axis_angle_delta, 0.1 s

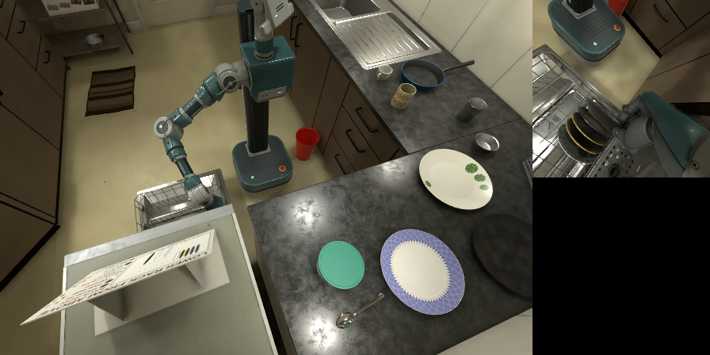R 418 -406 582, 5 -42 -90, -11 90 -43, 0, tips 16 37 123, 21 49 125, 3 47 123, -12 47 122, -28 49 110. Base. Camera 926 -296 1729, -45 16 -88, 32 95 1

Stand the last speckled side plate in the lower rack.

position: 0.5 -0.5 -2.2; rotation: -0.60 -0.14 0.79 1.0; thumb: -0.1 3.3 -1.6; index: -0.3 -2.7 -1.7; middle: 0.2 -0.6 -0.4; ring: 0.1 -0.6 -0.3; little: 0.0 0.0 0.0
